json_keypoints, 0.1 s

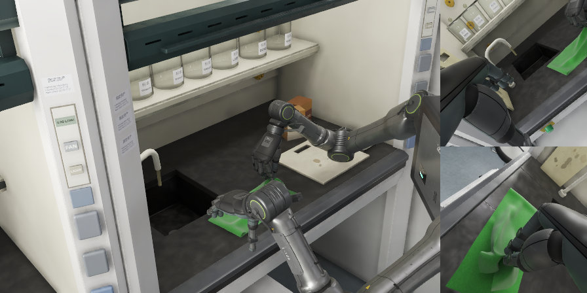R 588 -344 99, -8 -10 -99, 63 77 -13, 0, tips 18 45 150, 25 61 150, 4 59 149, -15 58 145, -33 60 130. L 686 203 279, 15 -20 -97, -55 80 -25, 114, tips 18 13 147, 25 -124 148, 5 -125 149, -15 -125 145, -33 -123 122. Camera 621 1296 1117, 8 -88 -47, -100 -7 -5
{"right": {"points": [597.7, -332.6, 218.5, 581.7, -351.7, 100.7, 594.2, -336.4, 98.2], "thumb": [17.7, 45.0, 149.9], "index": [24.5, 60.5, 149.5], "middle": [4.3, 59.2, 149.4], "ring": [-14.6, 57.6, 145.0], "little": [-32.7, 60.0, 130.3]}, "left": {"points": [668.3, 226.7, 395.0, 649.1, 256.6, 262.2, 723.4, 149.8, 295.3], "thumb": [17.9, 12.6, 147.0], "index": [25.0, -124.1, 148.4], "middle": [4.7, -124.5, 149.1], "ring": [-14.9, -125.3, 144.7], "little": [-33.4, -123.0, 122.4]}}

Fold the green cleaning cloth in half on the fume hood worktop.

{"right": {"points": [594.5, -335.9, 196.3, 574.5, -360.7, 80.1, 586.9, -345.5, 76.5], "thumb": [19.2, 64.5, 143.7], "index": [24.1, 54.2, 146.8], "middle": [5.3, 55.7, 147.9], "little": [-33.1, 60.8, 129.4]}, "left": {"index": [25.1, -124.1, 148.4]}}
